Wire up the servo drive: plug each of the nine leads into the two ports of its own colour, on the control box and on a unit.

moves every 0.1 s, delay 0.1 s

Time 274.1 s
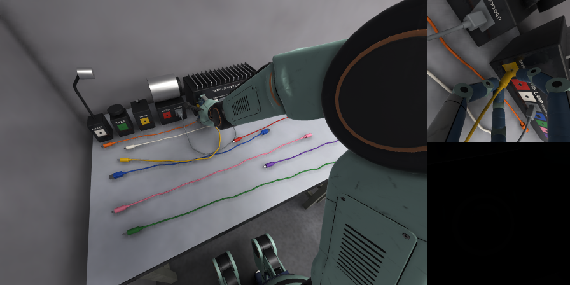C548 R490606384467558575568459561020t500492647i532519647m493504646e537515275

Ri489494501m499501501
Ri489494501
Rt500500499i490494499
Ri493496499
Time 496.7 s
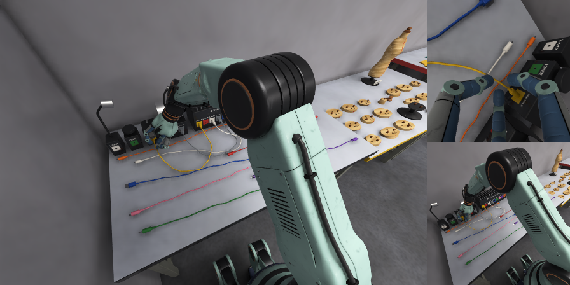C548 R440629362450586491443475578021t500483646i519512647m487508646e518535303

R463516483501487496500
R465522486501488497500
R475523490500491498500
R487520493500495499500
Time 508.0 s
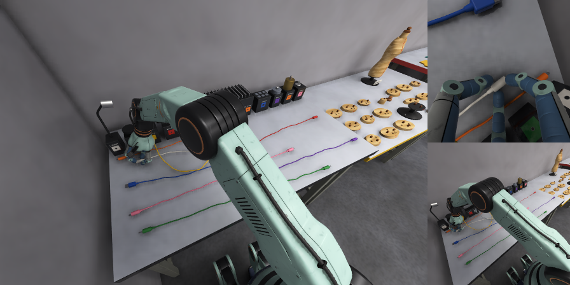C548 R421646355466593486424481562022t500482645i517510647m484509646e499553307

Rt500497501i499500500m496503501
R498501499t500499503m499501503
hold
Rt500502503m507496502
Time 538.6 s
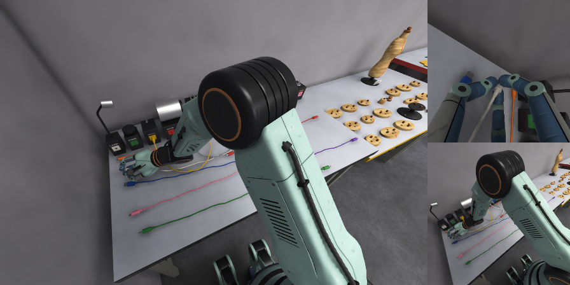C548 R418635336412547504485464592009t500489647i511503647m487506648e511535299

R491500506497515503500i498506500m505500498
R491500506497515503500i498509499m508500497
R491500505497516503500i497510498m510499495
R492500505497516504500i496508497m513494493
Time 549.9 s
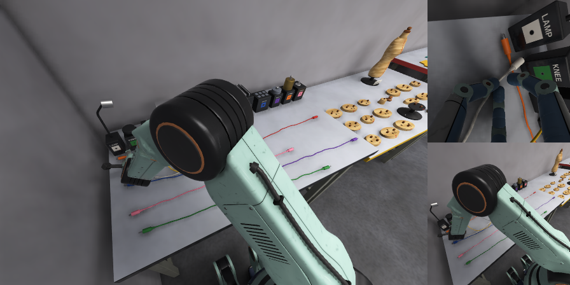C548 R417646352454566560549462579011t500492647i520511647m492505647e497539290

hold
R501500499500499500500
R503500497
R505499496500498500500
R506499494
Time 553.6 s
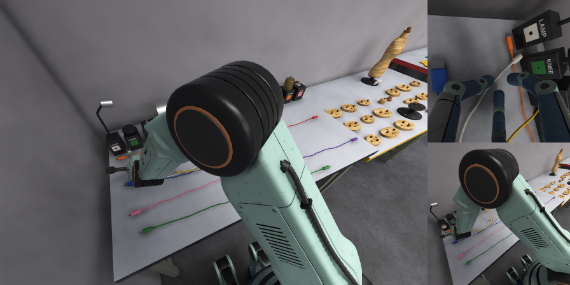C548 R422642346448565555541462583022t500483647i520511647m485509647e504532287

R489499511500504500500
R489500512500504500500
R489501512500503500500
R489502512500503500500
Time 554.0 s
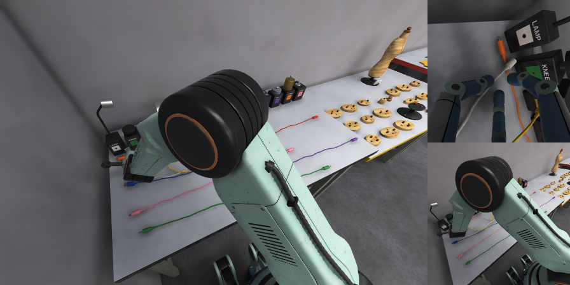C548 R418642351451565558545462581022t500483647i520511647m485509647e501535289

R489504512500504500500
R493506508500503500500
R497508503
R499505500500501500500
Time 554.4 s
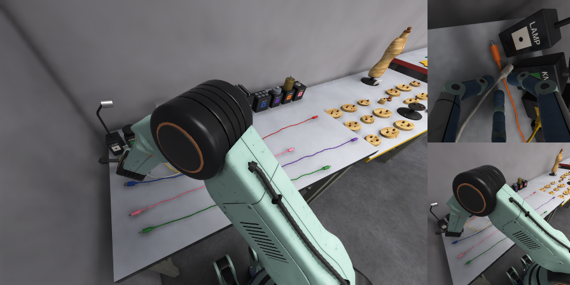C548 R414644355454566560549462579022t500483647i520511647m485509647e497540290

R500503500
R500502500
hold
hold
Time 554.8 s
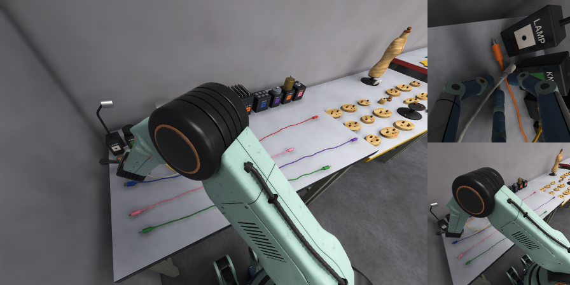C548 R414645356455566560549462578022t500483647i520511647m485509647e496541291

hold
Rt500509500i491495501m508495500
hold
Ri490494500
Ri492496498m503498499
hold
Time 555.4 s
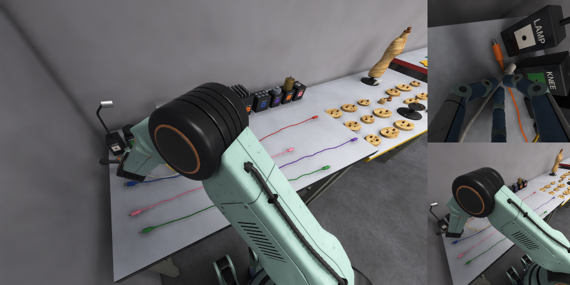C548 R414645355455566560549462578007t500490647i512507648m491506648e496541291

hold
Ri499499500
hold
hold
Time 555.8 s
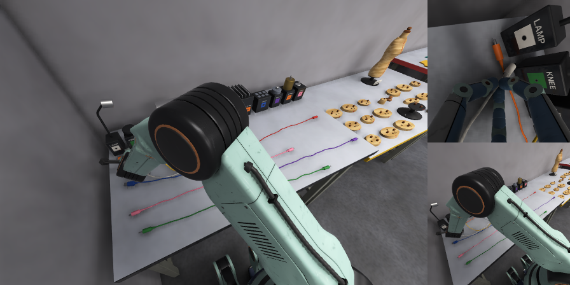C548 R414645355455566560549462578003t500491647i507504646m491506648e496541291

hold
R501500499
R502500498500499500500
R503499496500498500500
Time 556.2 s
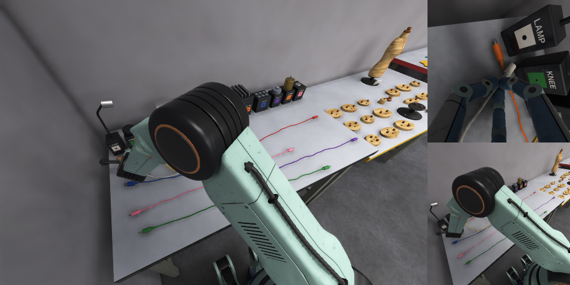C548 R414645355455566560549462578003t500491647i507504647m491506648e496541291

R505499495500498500500
R505500495500498500500
R506500494500497500500
R507499493500497500500
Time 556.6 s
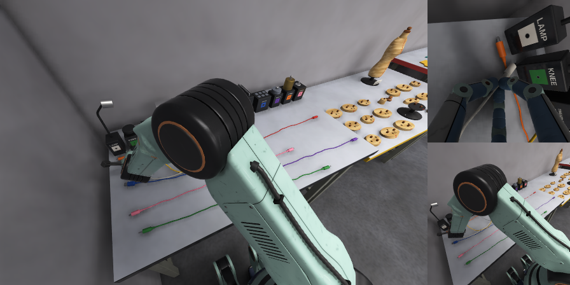C548 R416645353453566559546462580003t500491647i507504647m491506648e497539290

R508499493500497500500
R507500493500497500500
R506501494500496500500
R506501494500496500500
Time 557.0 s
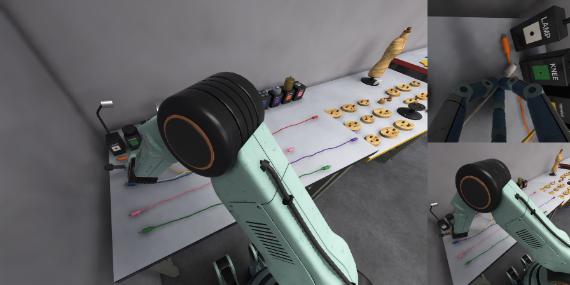C548 R419645350450565556542462582003t500491647i507504647m491506648e500537290

R507501494500496500500
R505500495500497500500
R503500496500498500500
R502500497500498500500
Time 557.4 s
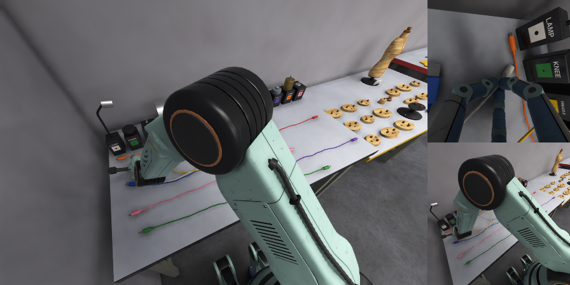C548 R422645347447565554538462584003t500491647i507504647m491506648e502535290

hold
R501501500
hold
hold
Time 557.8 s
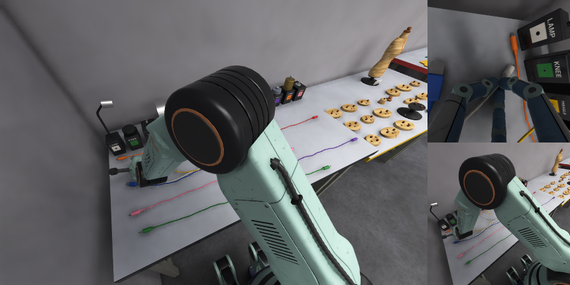C548 R422645347446565553537462585003t500491647i507504647m491506648e502535290

hold
hold
hold
Rt500498499i503502500m499500499
hold
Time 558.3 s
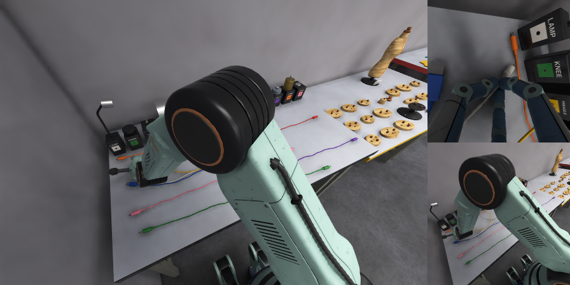C548 R422645347446565553537462585003t500491647i507504647m491506648e502535290

hold
hold
hold
hold
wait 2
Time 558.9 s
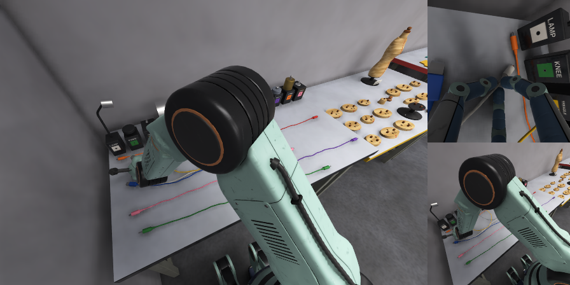C548 R422645347446565553537462585007t500489646i510506647m490506647e502535290

hold
hold
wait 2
R499499500
R498499501501501501500
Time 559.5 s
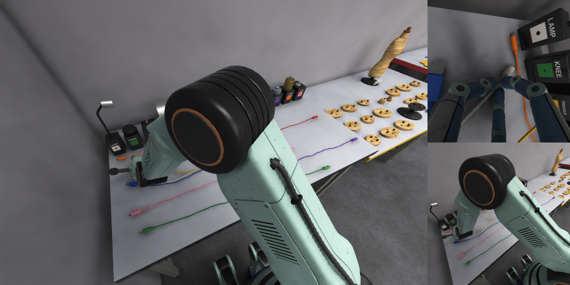C548 R422645347446565553537462585007t500489646i510506647m490506647e502535290

R498500503502501503500
R497500504503501503500
R496500504504502503500
R496500504504502504500
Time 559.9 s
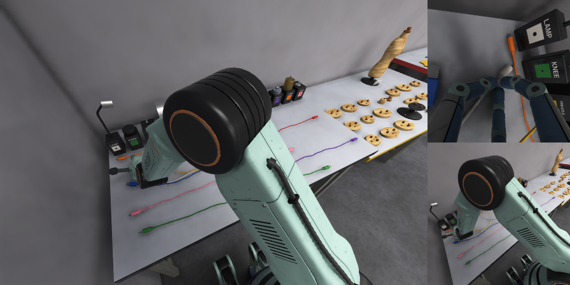C548 R421645348445562555539461583007t500489646i510506647m490506647e502536290

R496500504503502504500
R497500504503502503500
R498500503503501502500
R499500502
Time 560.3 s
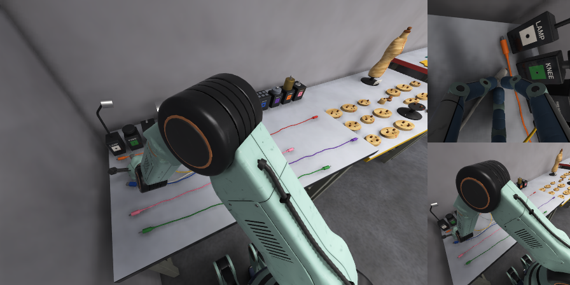C548 R419645350443556560544459580007t500489646i510506647m490506647e499538291

hold
hold
hold
Rt500492500i510505500m493504500
hold
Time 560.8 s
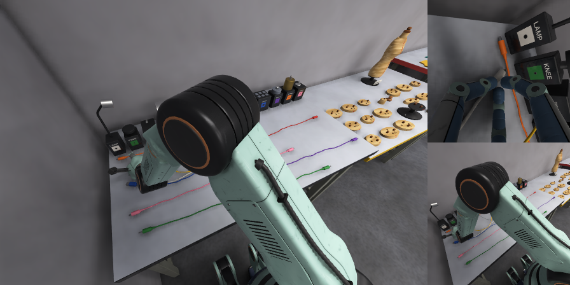C548 R419645351443555561544458579008t500488646i510506647m490506647e499538291

hold
hold
Ri501501500
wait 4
R499500500500501500500
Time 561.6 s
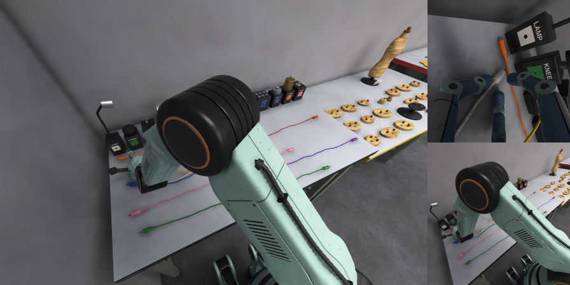C548 R419645350443555561544458579025t500481646i520511647m483510647e499538291

R497500500499502500500
R496500501498503499500
R496499502497504498500
R495499503497504497500
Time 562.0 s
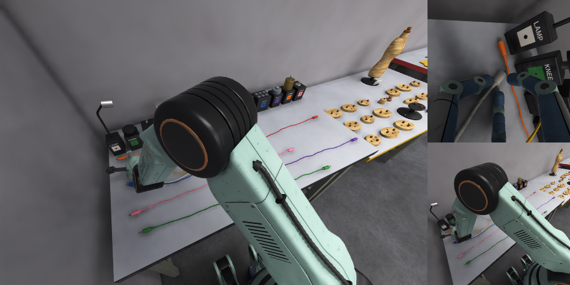C548 R418645351446557562547459578025t500481646i520511647m483510647e498539291

R494499504498503498500
R494500504
R495500505
R497501504
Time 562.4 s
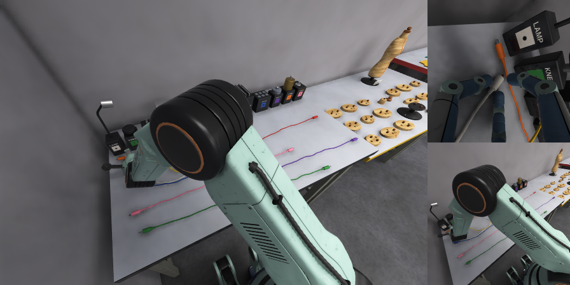C548 R416645353449560562549460578025t500481646i520511647m483510647e497539290

R499501503
R499501503
hold
R500501501
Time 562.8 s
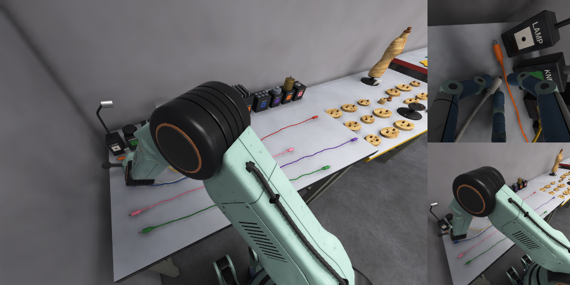C548 R415645354449560562549460578025t500481646i520511647m483510647e496540291

hold
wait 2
Rt500506500m503498500
hold
Rm503498500
